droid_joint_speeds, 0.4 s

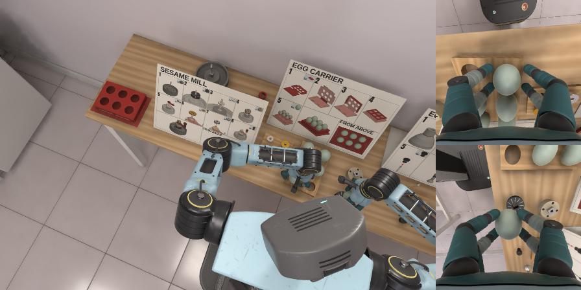R joints 43 68 -62 135 67 -90 71, 330 -223 145, 0 0 -100, 99 -14 0, 25, tips 19 -20 131, 19 21 131, -19 23 131, -19 -22 131. L joints 49 10 -83 91 50 -89 -20, 367 -37 41, 0 0 -100, 14 99 0, 48, tips 18 32 131, 19 -32 131, -19 -32 131, -19 32 131. Torso joints 822. Base. Camera 3 157 1235, 31 10 -95, 32 -95 0

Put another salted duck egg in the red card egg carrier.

[0.00, 0.00, 0.00, 0.00, 0.00, 0.00, 0.00, 0.90, 0.000, 0.000, 0.000, 0.000, 0.000, 0.000, 0.000, 0.000, 0.000, 0.000, 0.000, 0.000, 0.00, -0.01, 0.00, 0.00, 0.00, -0.01, 0.01, 0.69, 0.000, -0.019, 0.000, 0.000, 0.019, 0.000, 0.000, 0.017, 0.000, 0.000, -0.017, 0.000, 0.000, 0.000, 0.000, 0.000]
